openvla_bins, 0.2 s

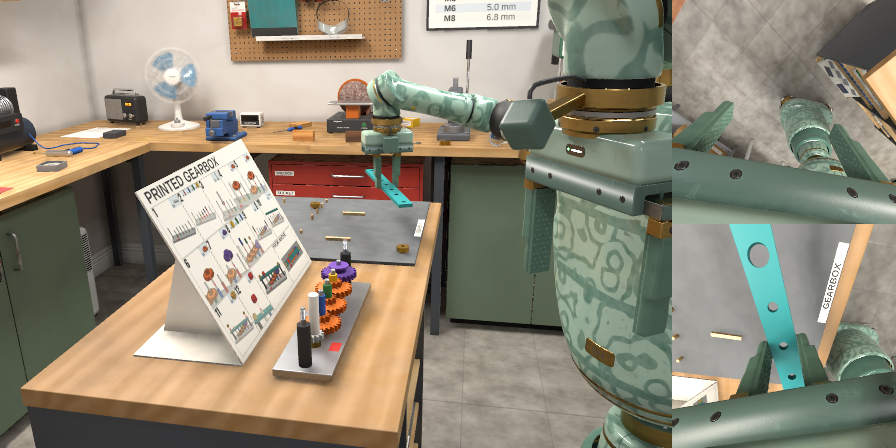R 118 -97 1417, 2 95 31, 99 -7 15, 30. L 194 46 468, 3 95 31, -34 -28 89, 110. Base. Camera 490, -3 -95 -31

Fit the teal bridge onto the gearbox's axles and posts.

126 135 110 127 101 118 45 128 128 128 128 128 128 255 128 128 128
